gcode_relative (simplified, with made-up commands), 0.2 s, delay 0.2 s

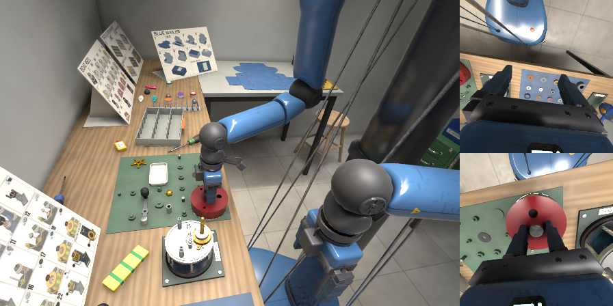R 304 -138 51, 0 0 -100, -1 100 0, 38. L 159 202 192, 0 0 -100, 0 100 0, 94. Base. Camera 407 399 645, -22 -76 -61, -97 21 9

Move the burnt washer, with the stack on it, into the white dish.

T1 G91 G1 X0.2 Y1.4 Z17.7 A0.0 B0.0 C0.0 S37.9
